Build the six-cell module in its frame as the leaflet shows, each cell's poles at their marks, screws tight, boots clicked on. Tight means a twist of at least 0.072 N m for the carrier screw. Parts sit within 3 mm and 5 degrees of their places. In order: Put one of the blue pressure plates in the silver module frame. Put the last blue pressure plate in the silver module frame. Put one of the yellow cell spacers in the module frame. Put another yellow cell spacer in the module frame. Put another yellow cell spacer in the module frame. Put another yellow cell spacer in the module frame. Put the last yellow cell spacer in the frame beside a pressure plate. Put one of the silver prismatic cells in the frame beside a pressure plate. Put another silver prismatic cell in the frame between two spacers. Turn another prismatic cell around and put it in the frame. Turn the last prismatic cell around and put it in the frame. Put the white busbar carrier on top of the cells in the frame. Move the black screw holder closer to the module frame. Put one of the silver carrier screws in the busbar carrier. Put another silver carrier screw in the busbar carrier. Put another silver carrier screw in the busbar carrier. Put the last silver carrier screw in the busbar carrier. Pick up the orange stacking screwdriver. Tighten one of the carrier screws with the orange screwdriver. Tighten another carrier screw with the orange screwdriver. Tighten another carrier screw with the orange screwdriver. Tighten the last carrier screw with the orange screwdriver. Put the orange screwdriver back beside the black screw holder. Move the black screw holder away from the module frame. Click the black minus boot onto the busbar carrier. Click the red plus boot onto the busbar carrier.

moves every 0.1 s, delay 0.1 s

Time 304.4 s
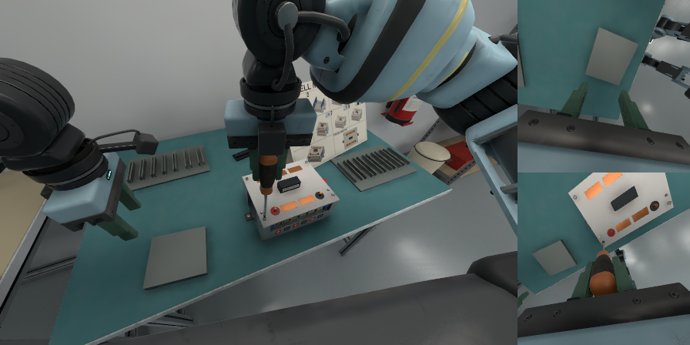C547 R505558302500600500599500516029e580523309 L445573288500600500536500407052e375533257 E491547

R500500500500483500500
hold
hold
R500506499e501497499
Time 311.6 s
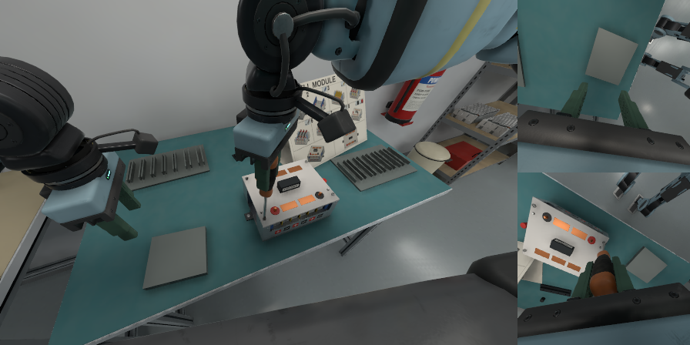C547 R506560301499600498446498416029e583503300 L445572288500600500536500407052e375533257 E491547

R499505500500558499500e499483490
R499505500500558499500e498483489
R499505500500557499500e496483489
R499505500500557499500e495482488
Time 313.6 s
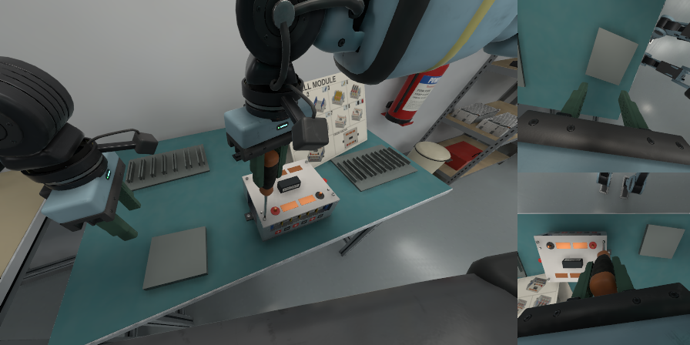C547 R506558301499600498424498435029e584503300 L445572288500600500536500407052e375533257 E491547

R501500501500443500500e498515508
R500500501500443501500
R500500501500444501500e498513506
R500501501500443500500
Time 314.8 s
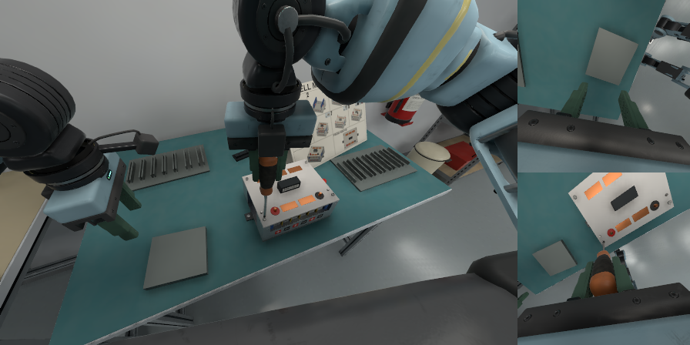C547 R505559302500600501599500516029e580522308 L445573288500600500536500407052e375533257 E491547

R500500500500483500500
hold
hold
R499506499e504493499
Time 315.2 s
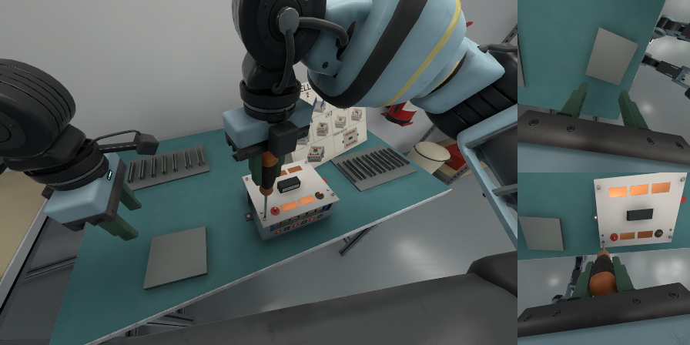C547 R505559302499600501587500550029e579525309 L445573288500600500536500407052e375533257 E491547

R499511499500504500500e506488496
R501508500500524500500e506489496
R501507500500546500500e504492497
R501507500499557499500e502491497
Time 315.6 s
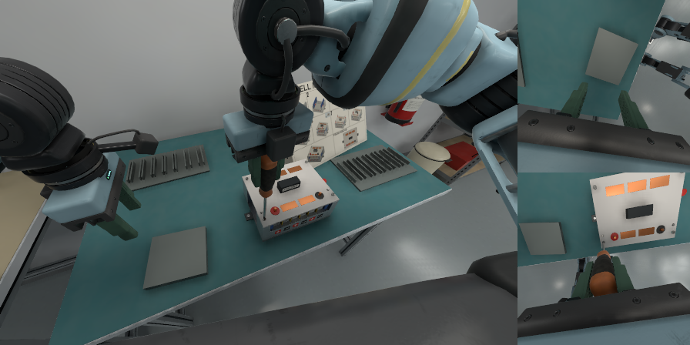C546 R505560302499600501593500536029e581520308 L445572288500600500536500407052e375533257 E491547

R501507500499559499500e502491497
R501507500499558500500e502490496
R501507499500558500500e504489495
R501507499500559500500e503489495
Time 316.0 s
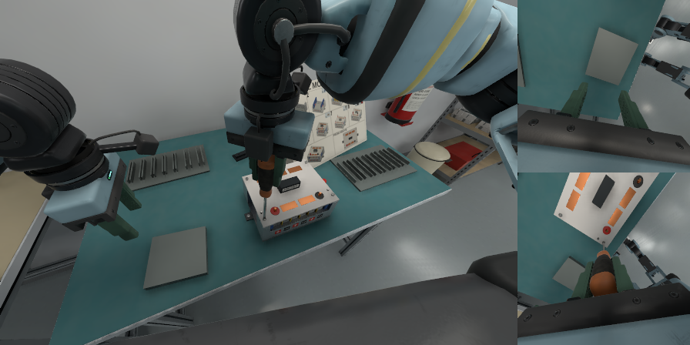C546 R506561302500600500588500452029e582515306 L445573288500600500536500407052e375534257 E491547

R500507499500558500500e502489495
R500507499499555500500
R500507499499553500500
R500507499500554500500
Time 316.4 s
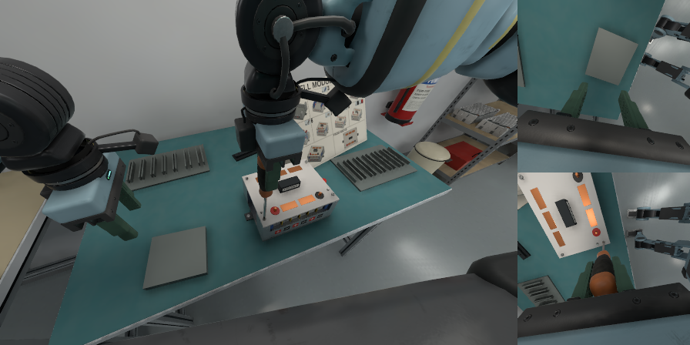C547 R506560301500600499512499401029e583508303 L445572288500600500536500407052e375533257 E491547

R499507499500557500500
R499507499500558500500
R499507500500558500500
R499507500500559500500
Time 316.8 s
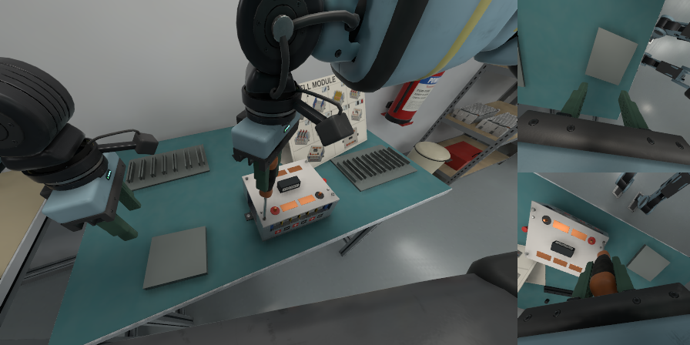C546 R506560301500600499441499419029e583504301 L445572288500600500536500407052e375533257 E491547

R498507500500558500500
R498507500500558499500e497483490
R498506500500558500500
R499507500500551500500e499494496
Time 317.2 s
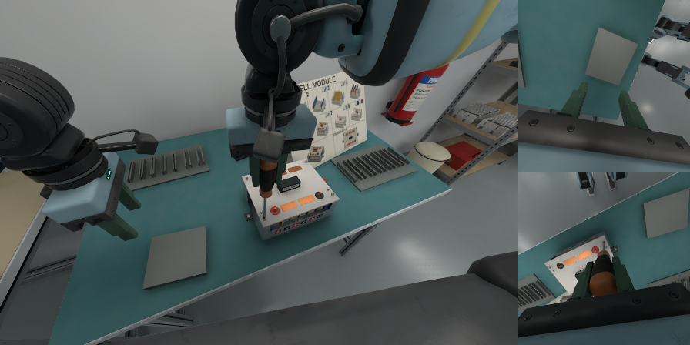C546 R505560301499600498400499494029e583497297 L445572288500600500536500407052e375533257 E491547

R499507501500541500500e500506504
R499507501499530500500e501506504
R500506501499522500500
R500507500500515500500
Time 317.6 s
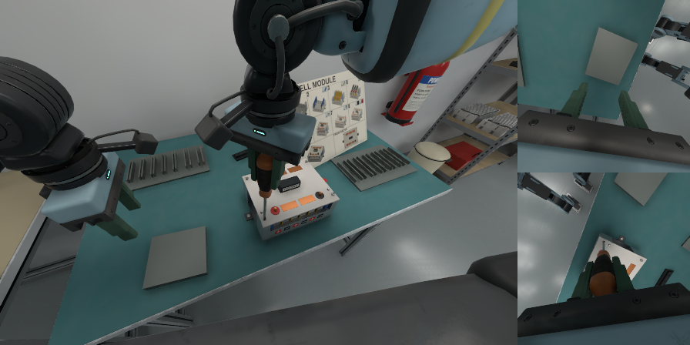C547 R505560301498600499416499554029e582495296 L445572288500600500536500407052e375533257 E491547

R500507500500511500500
R500506500500507500500
hold
hold
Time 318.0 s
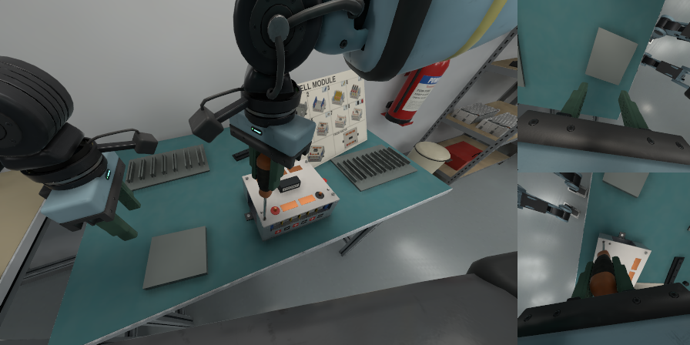C546 R505560301498600499425499567029e582494295 L445572288500600500536500407052e375533257 E491547

R500496500e502505504
R500487500500499500500e503507505
R503485501500494500500
R507494502500487500500
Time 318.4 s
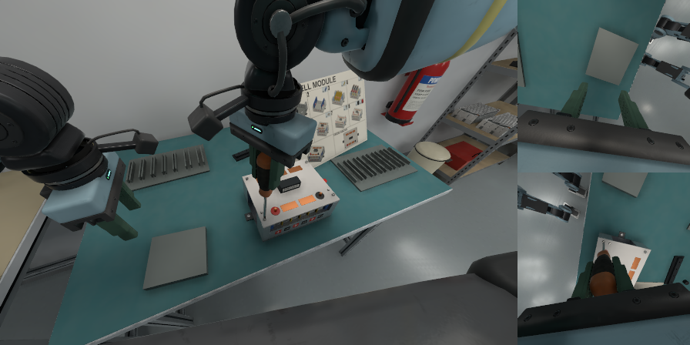C547 R505558301498600500425499567029e583496296 L445572288500600500536500407052e376533257 E491547

R512499505500476500500
R517499507500464500500
R522499508500455500500
R524499509501450500500
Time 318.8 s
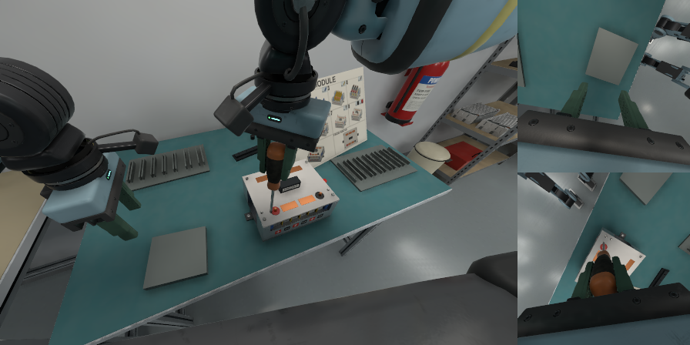C547 R510556303498600499407498536029e588500297 L445572288500600500536500407052e375533257 E491547

R524499509501450499500e520516501
R523499509501452499500e518509497
R522499509500453500500e519509496
R523499509500451500500e520513497
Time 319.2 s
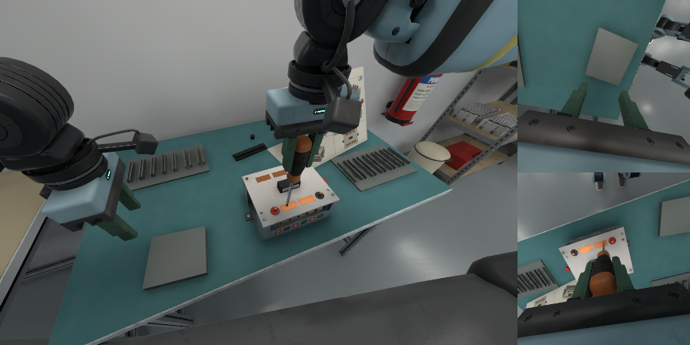C547 R520556307499600500407499463029e597507298 L445572288500600500536500407052e375533257 E491547

R524499510500449499500e518517499
R524499510500449499500e517516498
R524499510500449500500e518515496
R525499509500448500500e518515495
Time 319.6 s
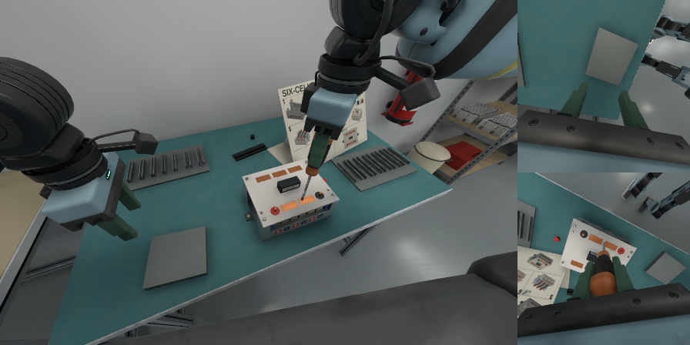C547 R531555311500600500458500409029e605514297 L445572288500600500536500407052e375533257 E491547

R525499509500448499500e515512495
R524499509500448499500
R523499509499450500500
R522499509499453499500e514504491
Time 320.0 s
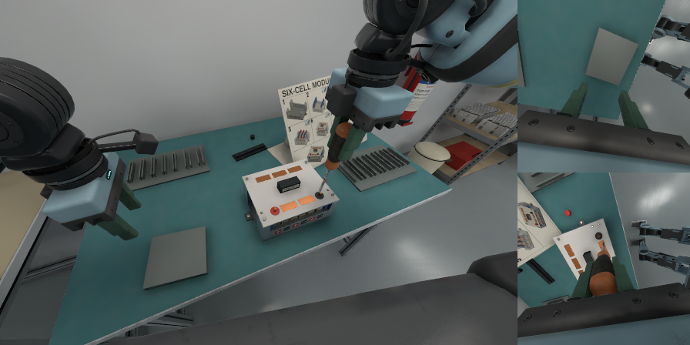C547 R543555316500600501544500410029e615522294 L445573288500600500536500407052e375534257 E491547

R521499508500457499500e513495488
R516498506500465500500e511497490
R510499504500476500500e506500495
R506500503500487499500
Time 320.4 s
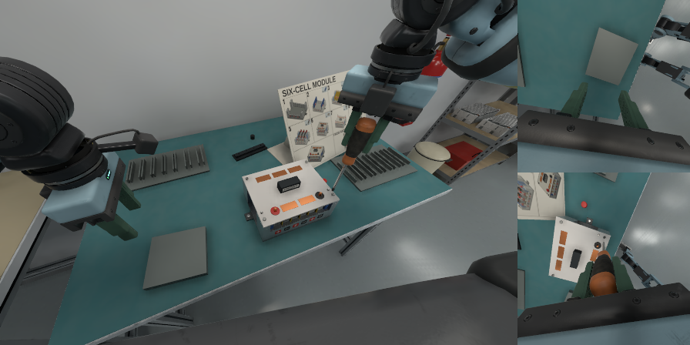C547 R550554319501600501584500446029e619521290 L445572288500600500536500407052e375533257 E491547

hold
hold
hold
R500501500500505500500
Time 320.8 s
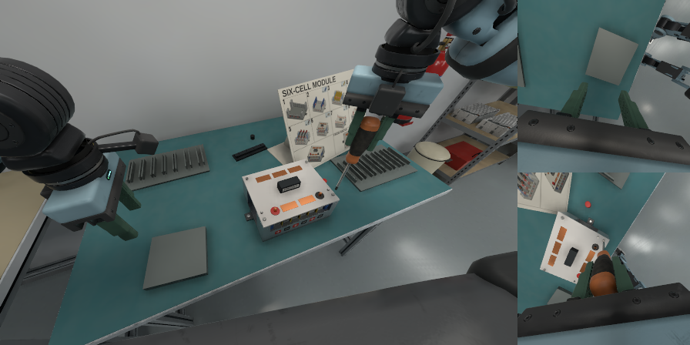C547 R552554320501600501590499456029e619521290 L445573288500600500536500407052e375533257 E491547

R500502500500512500500
R500504500500523500500
R500506499500533500500
R501507499500537500500
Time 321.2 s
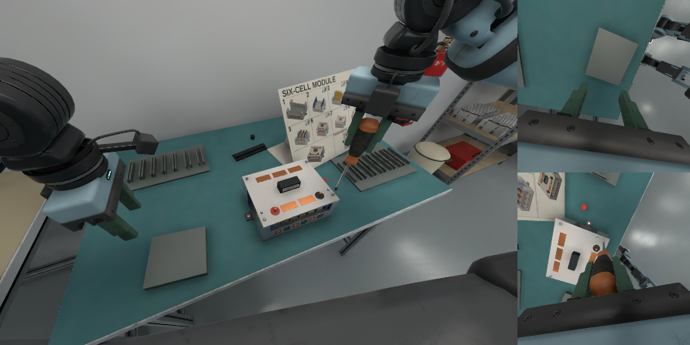C547 R552555320502600500579499439029e619521290 L445573288500600500536500407052e375533257 E491547

R501507500501536500500e502497497
R500505500501527500500
R500503500500517500500
R500506500500508500500
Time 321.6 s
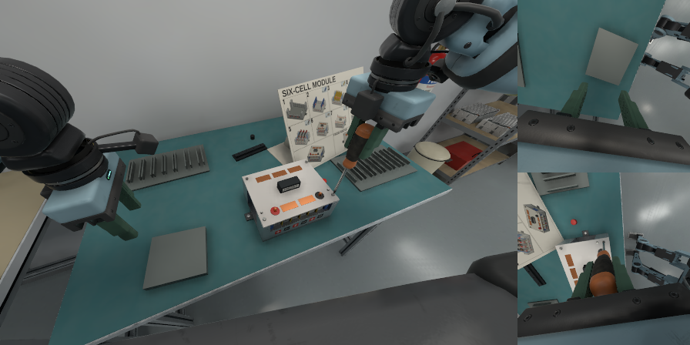C547 R552558320502600500538500407029e620521289 L445573288500600500536500407052e375533257 E491547

R500509500500505500500
R500507500500514500500
R500507500500526500500
R500507500500539501500e501496497
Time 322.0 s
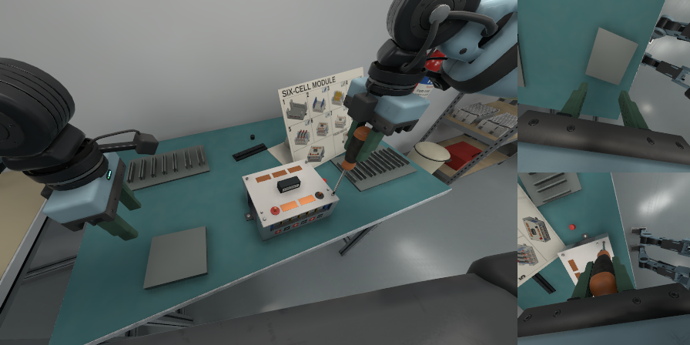C546 R552560320502600500525500403029e620521289 L445573288500600500536500407052e376533257 E491547

R500507500500549500500
R500507499501553500500
R500507499501554500500
R500507500500554500500e502497497
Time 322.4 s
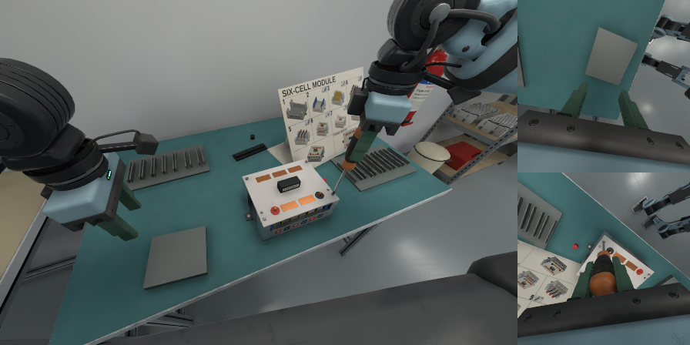C546 R552559319501600499458500409029e621519288 L445573288500600500536500407052e376533257 E491547

R499507501500554500500e501495497
R499507500500553500500e500494497
R499507500501553500500
R499507500501554500500
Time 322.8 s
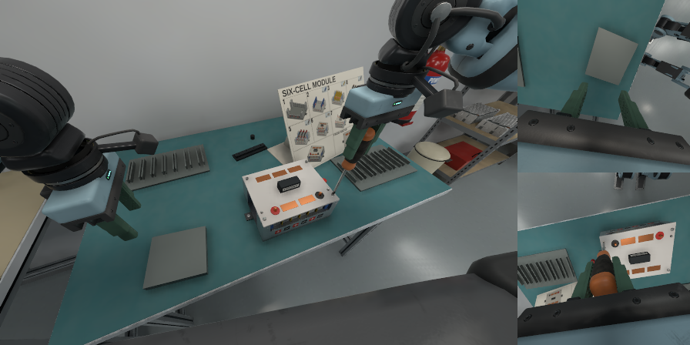C546 R552559319500600499405500469029e621516287 L445572288500600500536500407052e376533257 E491547

R499507501500554500500
R499507502500553500500e500494497
R499507501500553500500e500493496
R499507501501554500500e500495497
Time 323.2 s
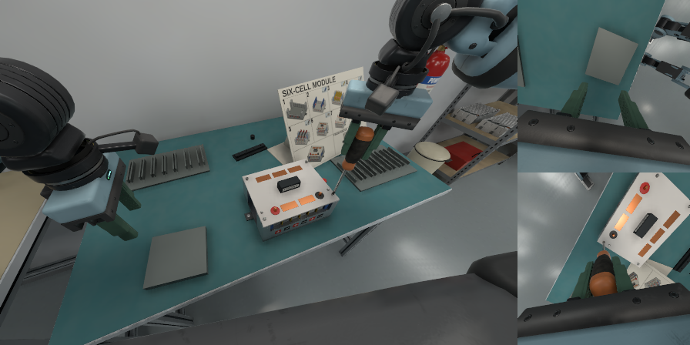C546 R551559319499600499412500548029e621513286 L445573288500600500536500407052e375533257 E491547

R500507501500553500500e499495498
R500507502500553500500e500494497
R500506502500550500500
R500506501500532500500
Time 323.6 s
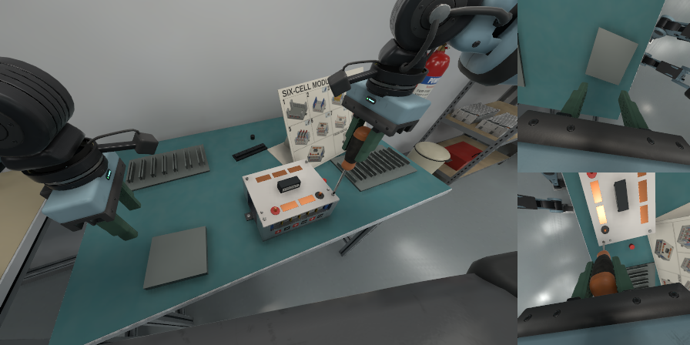C546 R551560319499600500474499597029e620510284 L445572288500600500536500407052e376533257 E491547

R500506501500511500500
hold
hold
R500500500
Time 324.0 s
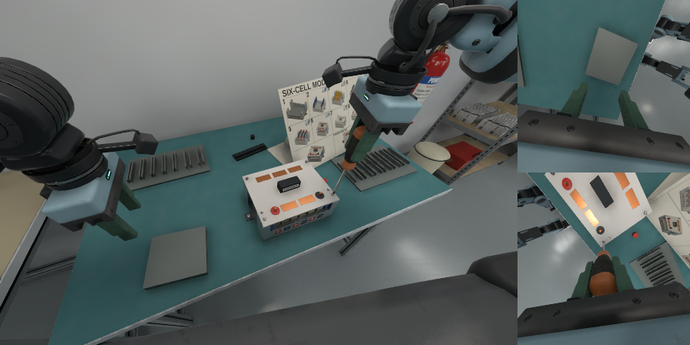C546 R551559320500600501502499600029e620509284 L445572288500600500536500407052e376533257 E491547

R500495500500496500500
R500494500500476500500
R500497499500454500500
R501500499499445501500e502507502
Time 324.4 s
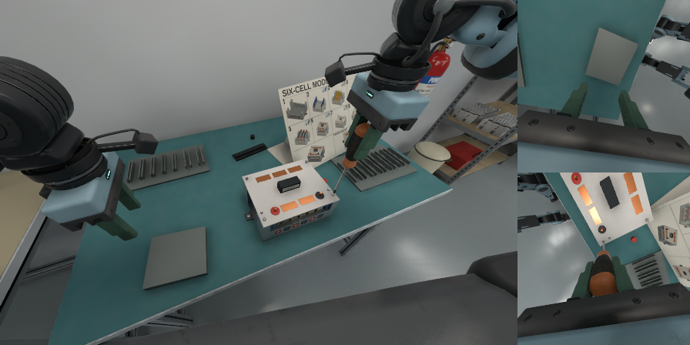C547 R551558319499600500477499597029e620509284 L445572288500600500536500407052e375533257 E491547

R501500499499444500500
R501499499500443500500
R501500499500443500500e501507503
R501500499499443500500
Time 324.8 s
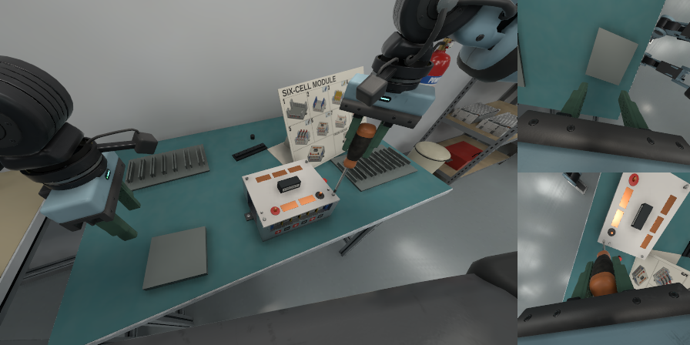C547 R552558319500600500411500546029e620513285 L445572288500600500536500407052e376533257 E491547

R501500500499443500500
R501501501500444501500e500507503
R501500501500444501500
R501500500499443500500
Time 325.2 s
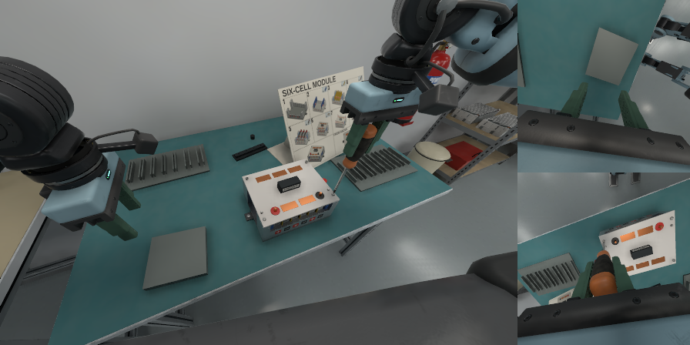C547 R552558319500600499407500463029e621516287 L445572288500600500536500407052e375533257 E491547

R501500500499443500500e499505503
R500500501500443500500
R501500501500443500500
R500500501499443500500e499505503
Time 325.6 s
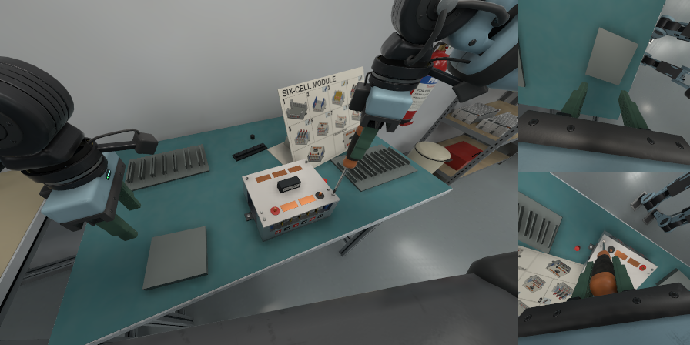C547 R552558319501600500468500405029e620518288 L445572288500600500536500407052e375533257 E491547

R500500501499443500500
R500500501499444501500
R500500501499444501500e500506502
R499500501500443500500
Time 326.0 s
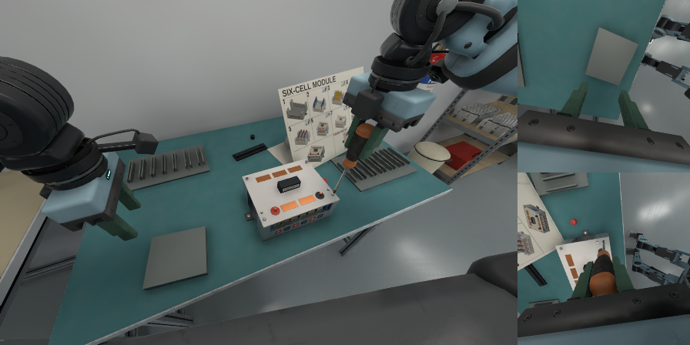C547 R552558320501600500552499414029e620522289 L445572288500600500536500407052e375533257 E491547

R499500501500443500500
R499500500499443500500e500505502
R499500500499447500500
R499500500500467500500
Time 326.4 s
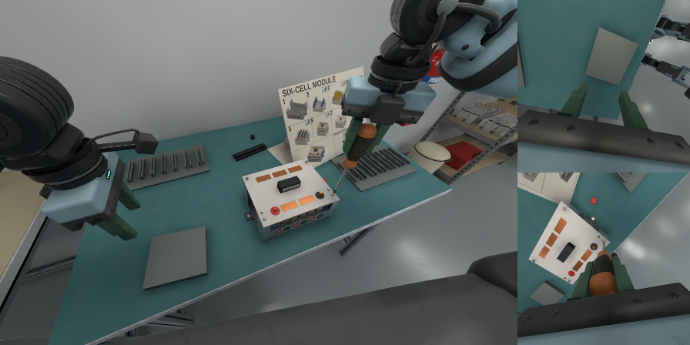C547 R552558320501600501599499483029e620524291 L445572288500600500536500407052e375533257 E491547

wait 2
R500499500500500500500
hold
R500501500
R500505500
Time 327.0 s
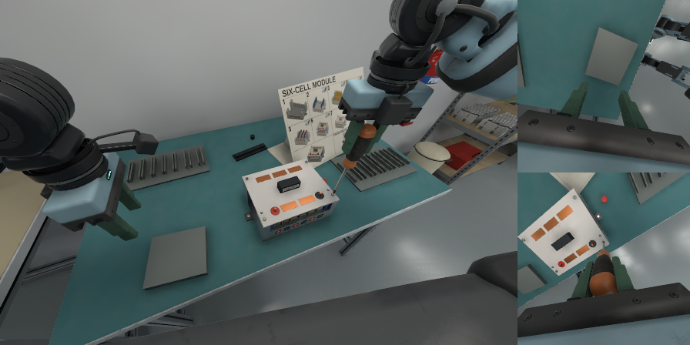C547 R552558320501600501600499503029e620525291 L445573288500600500536500407052e375533257 E491547

R501509500500504500500
R501507500500524500500
R501505500500545500500e501494497
R501505500500555500500
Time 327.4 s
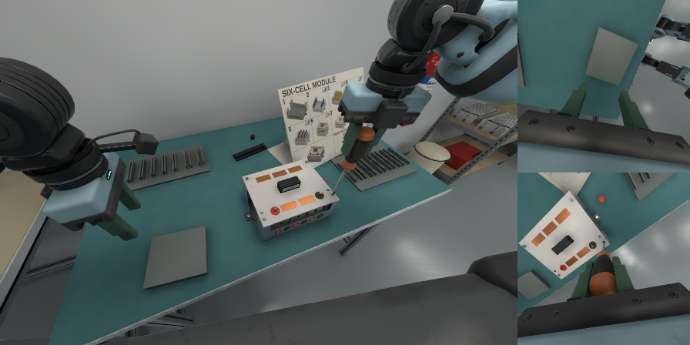C547 R552560320501600501599500487029e620526291 L445573288500600500536500407052e375533257 E491547

R501505500500557500500
R501505500501558500500
R501505500501557500500e501495497
R500505500501557500500e501494497
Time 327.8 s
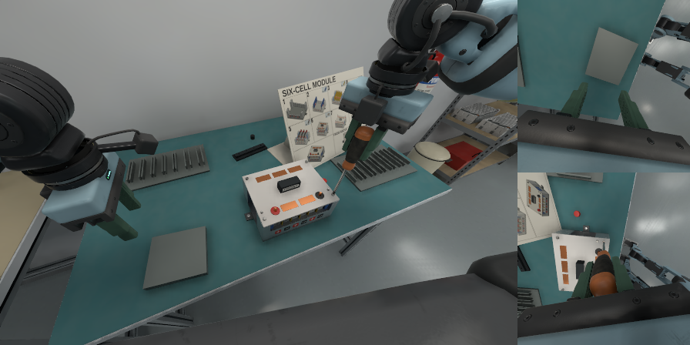C547 R552559320501600500556500417029e620523290 L445572288500600500536500407052e375533257 E491547

R500505500501557500500e502496497
R500505500501558500500e501495497
R500505500501558500500e501495497
R500505500501557499500e502496497
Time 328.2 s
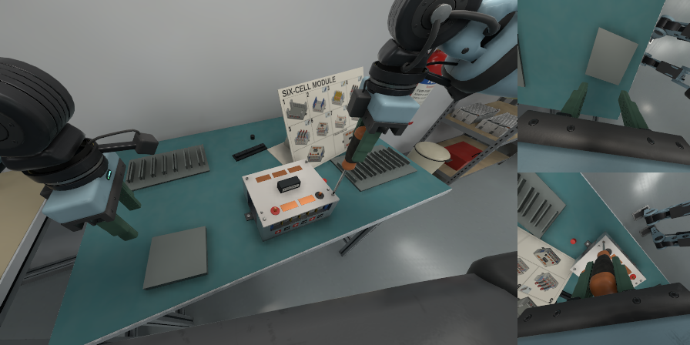C546 R552559319501600499474500404029e621520289 L445572288500600500536500407052e375533257 E491547

R499505500501557499500e501494497
R499505500501557499500
R499505501501558499500
R500505501501557500500
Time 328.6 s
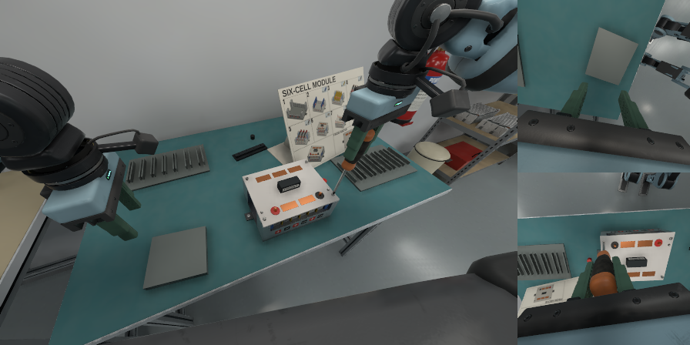C547 R552560319501600499410500457029e621517288 L445572288500600500536500407052e376533257 E491547

R500505501501557500500e501494496
R500505501501558499500e500492496
R499505501501558499500e499492497
R500505502501558499500
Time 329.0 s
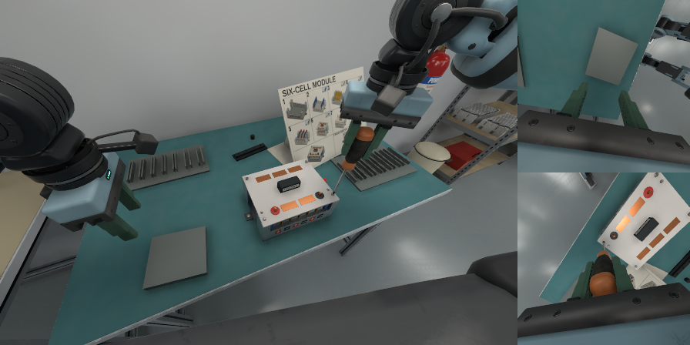C546 R551559319499600499409500541029e621514286 L445572288500600500536500407052e375533257 E491547

R500505502500558499500
R500505502500557499500
R500504501501553499500e499493497
R501500501501533500500e499492496
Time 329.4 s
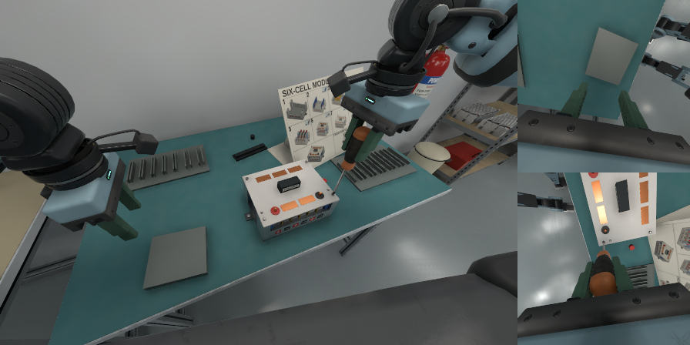C547 R551560320499600500472500596029e620512285 L445573288500600500536500407052e376533257 E491547

R501495501500507500500
R500494500500479500500
R500497499500455500500
R501500499499445500500
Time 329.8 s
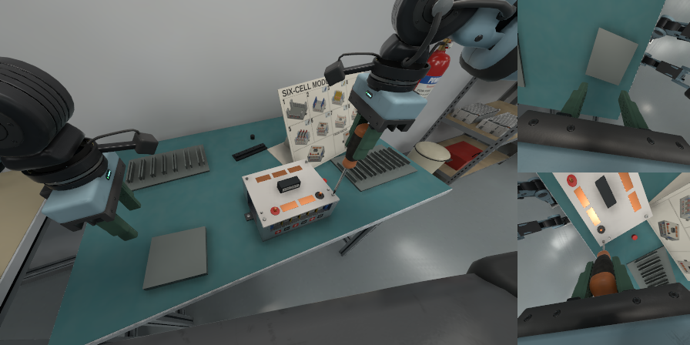C547 R551558319499600500486500599029e620510284 L445572288500600500536500407052e375533257 E491547

R501500499499444500500e500506503
R501500499500444500500
R500500499500444500500
R501500500499443500500e500506503
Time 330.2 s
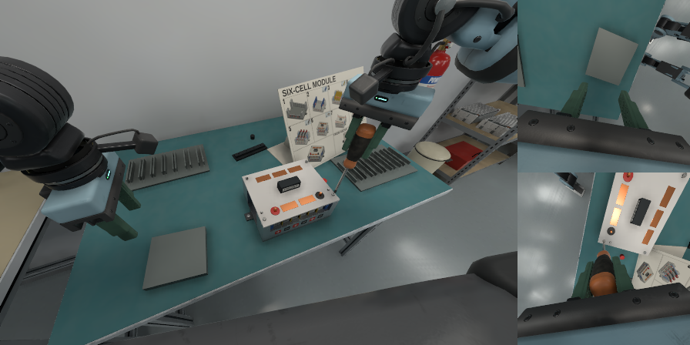C547 R552558319500600499417500555029e620514286 L445572288500600500536500407052e375533257 E491547

R501500500499443500500
R501500500500443501500
R501500500500444501500e501506502
R501500501499443500500
